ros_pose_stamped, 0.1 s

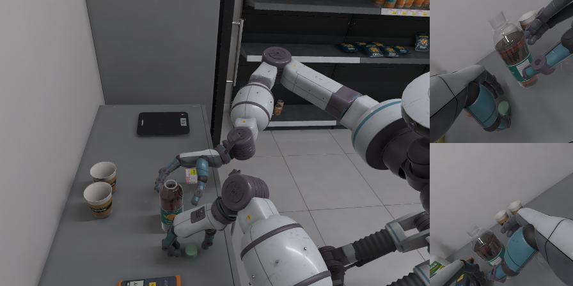R 802 -83 985, 46 78 -43, 86 -50 0, 94, tips 22 0 154, 30 115 155, 6 114 154. L 771 48 915, 0 1 -100, -100 -1 0, 55, tips 22 -20 153, 30 -96 154, 6 -96 154. Camera 815 488 1618, -15 -77 -62, -99 13 7
right_pose: {position: {x: 0.8025, y: -0.0827, z: 0.9853}, orientation: {x: -0.732, y: -0.422, z: -0.464, w: 0.265}}
right_gripper: {position: 0.0944}
right_thumb: {thumb_x: 0.0215, thumb_y: 0.0001, thumb_z: 0.1536}
right_index: {index_x: 0.0298, index_y: 0.1153, index_z: 0.1548}
right_middle: {middle_x: 0.0058, middle_y: 0.1144, middle_z: 0.1545}
left_pose: {position: {x: 0.7712, y: 0.0476, z: 0.9146}, orientation: {x: -0.710, y: 0.704, z: 0.001, w: 0.002}}
left_gripper: {position: 0.0552}
left_thumb: {thumb_x: 0.0216, thumb_y: -0.0203, thumb_z: 0.1532}
left_index: {index_x: 0.0297, index_y: -0.0959, index_z: 0.1544}
left_middle: {middle_x: 0.0060, middle_y: -0.0959, middle_z: 0.1545}

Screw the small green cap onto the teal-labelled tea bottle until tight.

right_pose: {position: {x: 0.8111, y: -0.0650, z: 0.9774}, orientation: {x: -0.731, y: -0.422, z: -0.466, w: 0.265}}
right_gripper: {position: 0.0877}
right_thumb: {thumb_x: 0.0215, thumb_y: 0.0031, thumb_z: 0.1536}
right_index: {index_x: 0.0298, index_y: 0.1113, index_z: 0.1548}
right_middle: {middle_x: 0.0058, middle_y: 0.1094, middle_z: 0.1545}
left_pose: {position: {x: 0.7709, y: 0.0462, z: 0.9046}, orientation: {x: -0.710, y: 0.704, z: 0.000, w: 0.002}}
left_gripper: {position: 0.0472}
left_thumb: {thumb_x: 0.0216, thumb_y: -0.0243, thumb_z: 0.1532}
left_index: {index_x: 0.0297, index_y: -0.0909, index_z: 0.1544}
left_middle: {middle_x: 0.0060, middle_y: -0.0909, middle_z: 0.1544}
